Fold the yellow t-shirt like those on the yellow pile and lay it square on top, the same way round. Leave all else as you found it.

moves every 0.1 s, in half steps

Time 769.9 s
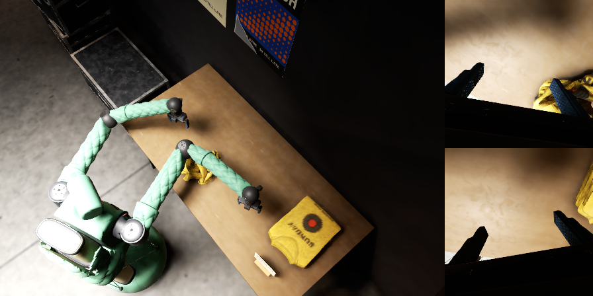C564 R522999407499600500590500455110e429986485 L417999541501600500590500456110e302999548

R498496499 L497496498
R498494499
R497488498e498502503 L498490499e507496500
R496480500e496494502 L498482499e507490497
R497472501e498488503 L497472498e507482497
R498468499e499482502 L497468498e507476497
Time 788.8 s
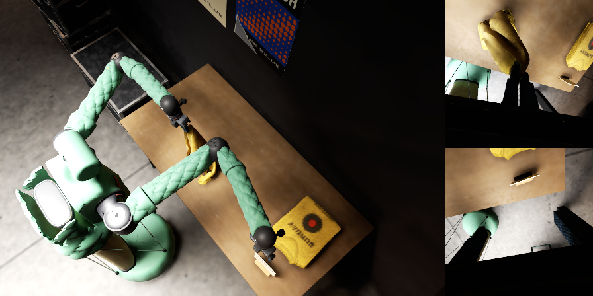C564 R530927333499600500563500422110e478899442 L440928485530594486575467442004e342908583

L506424515491498483500
L508408519489498481500
L508406519489498481500e475484508
L509406517491498480500
L511402519489498478500
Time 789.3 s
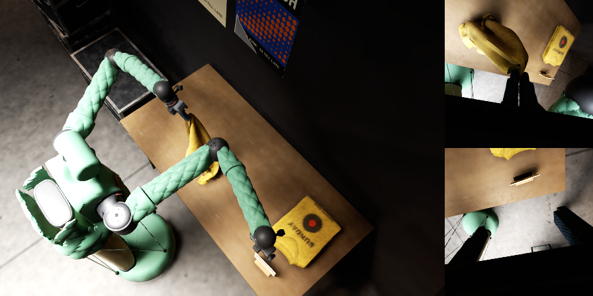C564 R530927333499600500563500422110e478899442 L443904490546586478568450447004e336903585

L511404519489498478500
L512404520491498480500
L511406519491498480500
L511402519491498480500
L511404519491498480500e494490501
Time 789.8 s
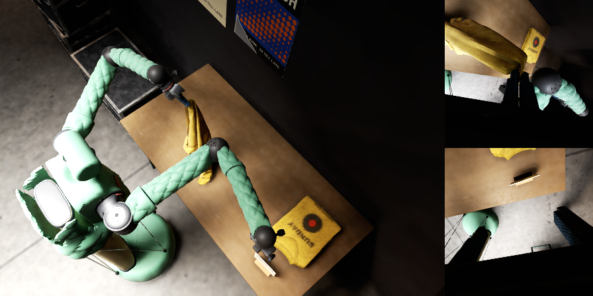C564 R530927333499600500563500422110e478899442 L446882495559576473560436452004e333899585

L511404519491498480500e497492500
L512404517488498480500e500496500
L513404516488498480500e504494498
L510406516491498480500
L509402515491498480500
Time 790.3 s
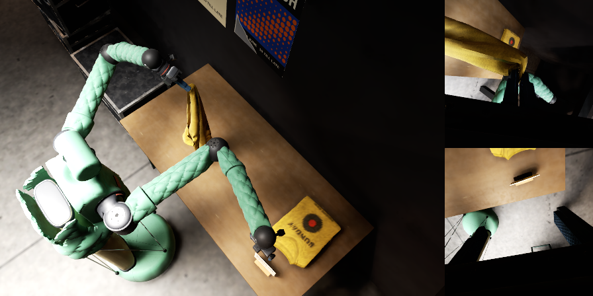C564 R530927333499600500563500422110e478899442 L450855501573560467547421461004e332894585

L509404515491498480500
L512404514491498480500
L512404517491496480500
L509406517489496478500e512490494
L506404518489498478500
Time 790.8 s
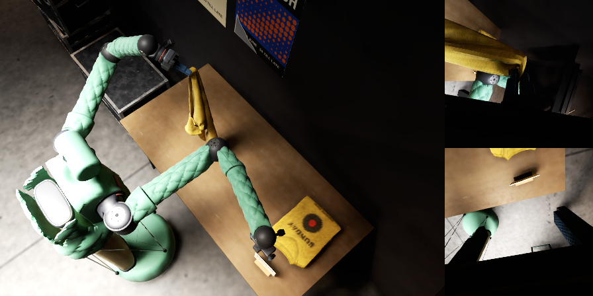C564 R530927333499600500563500422110e478899442 L454833505582545464535412469004e334889584

L506402518489498478500
L509402517491498480500
L509406517491498480500
L507424513492498484500
L501444508494498488500
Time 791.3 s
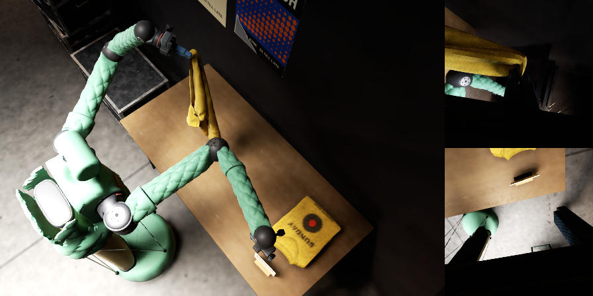C564 R530927333499600500563500422110e478899442 L456810510588528462520405477004e338885581

L498466503496500492500e507500498
Le506506499
hold
hold
hold
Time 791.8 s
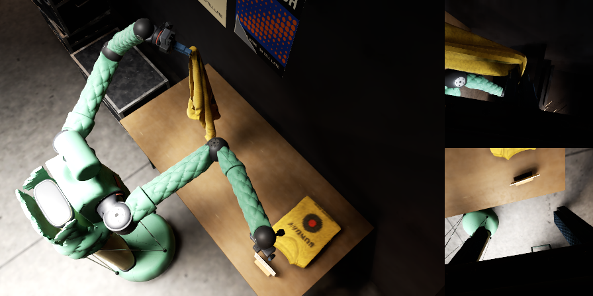C564 R530927333499600500563500422110e478899442 L457806510589525462517404478004e338884581

hold
hold
L497496495
hold
hold
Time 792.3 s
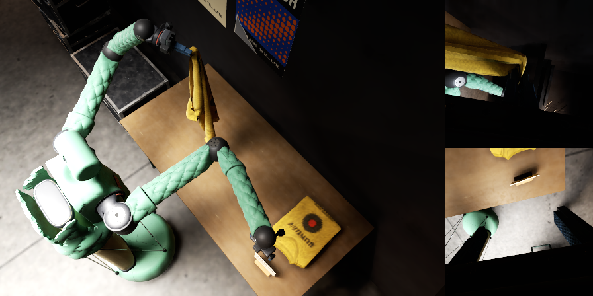C564 R530927333499600500563500422110e478899442 L457806510589525462517404478004e339883581

hold
hold
hold
hold
E500498
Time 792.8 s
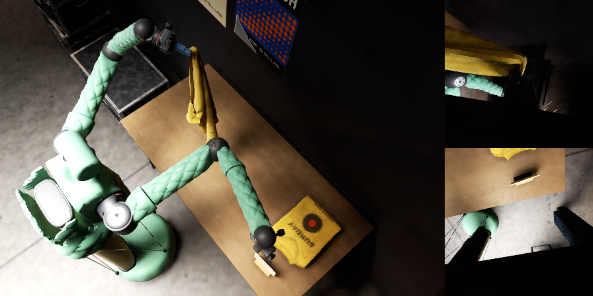C564 R530927333499600500563500422110e478899442 L457806510589525462517404478004e339883581

E500481
E500452
E500422
E500407
E500413
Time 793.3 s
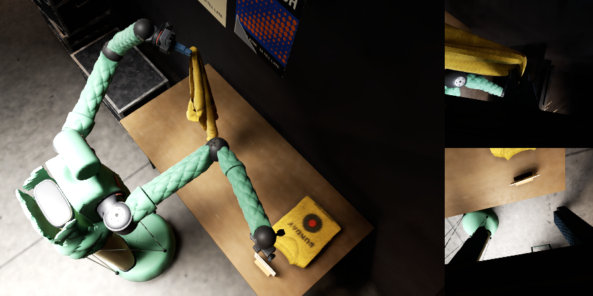C564 R530927333499600500563500422110e478899442 L457806510589525462517404478004e339883581

E500441
hold
hold
hold
hold
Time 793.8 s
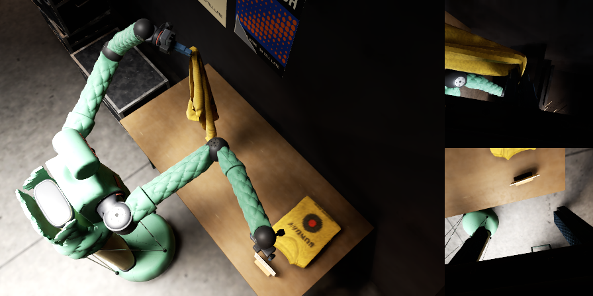C564 R530927333499600500563500422110e478899442 L457806510589525462517404478004e339883581

hold
hold
hold
hold
hold
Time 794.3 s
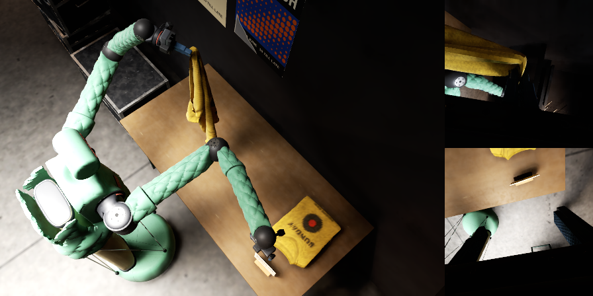C564 R530927333499600500563500422110e478899442 L457806510589525462517404478004e339883581

hold
hold
hold
hold
hold
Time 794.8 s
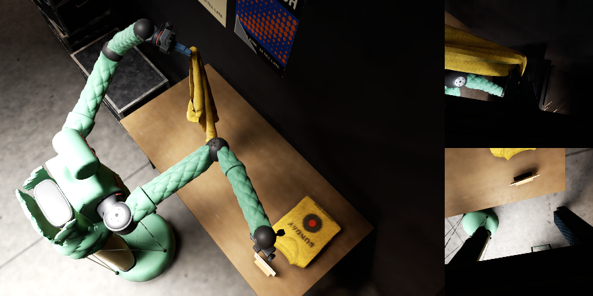C564 R530927333499600500563500422110e478899442 L457806510589525462517404478004e339883581

hold
hold
hold
hold
hold
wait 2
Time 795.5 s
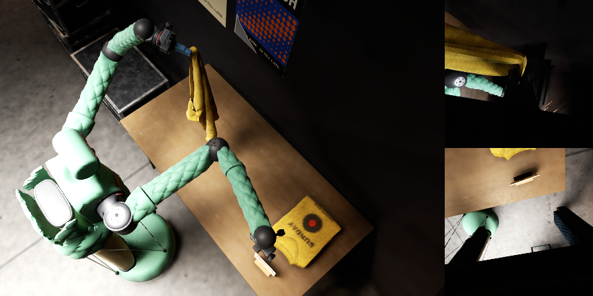C564 R530927333499600500563500422110e478899442 L457806510589525462517404478004e339883581

hold
R494498498500502500500
R490500497500504503500e495498506
R484502498499506507500e493494509
R477502497500508510500e493484505
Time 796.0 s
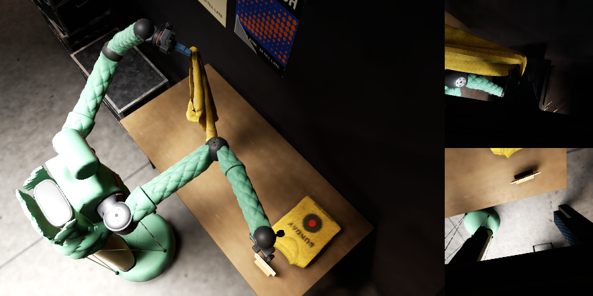C564 R529928333497600500561502421110e478897442 L457806510589525462517404478004e339883581

R470504496500512513500e491480508
R464504497500516516500e491472505
R458504498501516518500e488468508
R453504498498518522500e487462507
R449504500496518525500e483454509
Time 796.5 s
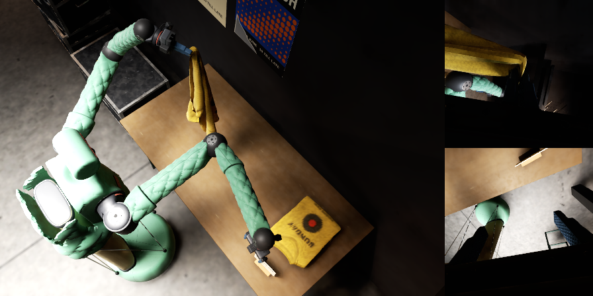C564 R521929332484599501550509414110e476887443 L457806510589525462517404478004e339883581

R443502501496518527500e483456509 L496498499
R442496502493516531500e481448505
R439494503491516531500e475444508
R437490506488514534500e472438506
R437486506485510534500e469434503
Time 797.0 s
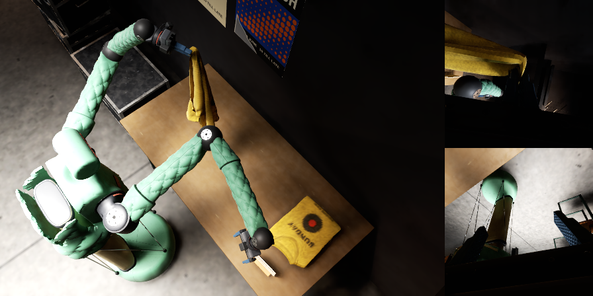C564 R505930333456590499531514406110e470870443 L457806510589525462517404478004e338884581

R441480504484506533500e468434502
R442474502481502533500e464432500
R445470502478498534500e461430497
R453464501475494531500e460432496
R461458497472490529500e458430495
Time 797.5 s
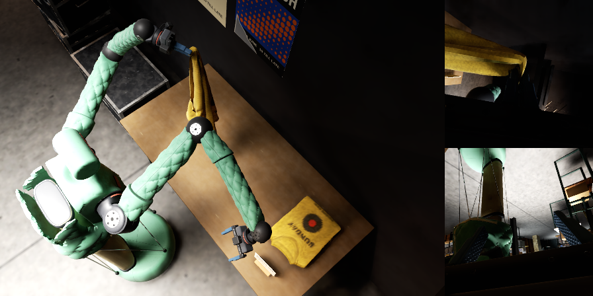C564 R490923334431571484527505404110e460849442 L457806510589525462517404478004e339884581

R469456493470484525500e455430492
R478454493470478522500e451432491
R488450493469474516500e449436490
R498446493468472511500e449438487
R509444495468468508500e447440486
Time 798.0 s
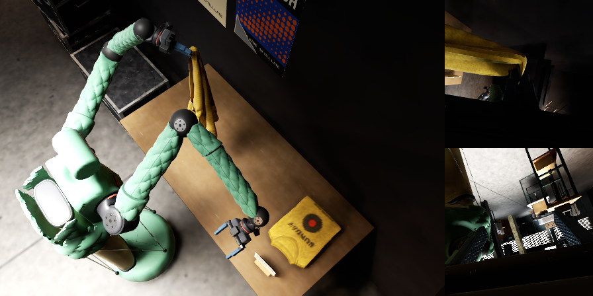C564 R486911333427550453546484413110e445828438 L457806510589525462517404478004e339884581

R518444497469466503500e447444483
R526446500471464498500e448450484
R533446503473462496500e448452484
R538444507473460492500e450454483
R542444511476460488500e453458483
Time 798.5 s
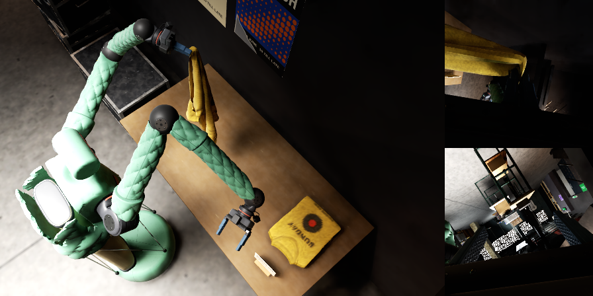C564 R493899334446535423569465437110e428811432 L456806510589525462517404478004e339884581

R543446517480462487500e456464485
R544448522483464486500e457468483
R541452525484466485500e461474484
R540454527487466484500e466478485
R537456527488468486500e470480489
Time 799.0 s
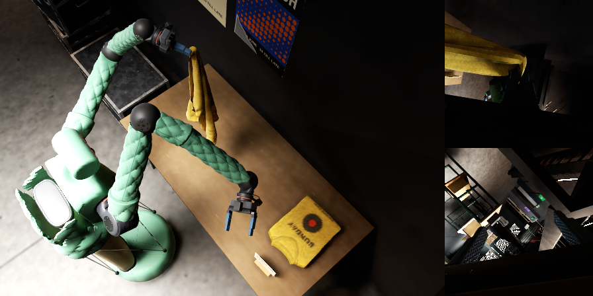C564 R505884341483524404579445472110e414801426 L456806510589525462517404478004e339884581

R534458527490472487500e475484490
R528464525492476488500e481490492
R524468522493480489500e485492493
R519474518495482491500e493494497
R514480514498486493500e498498499
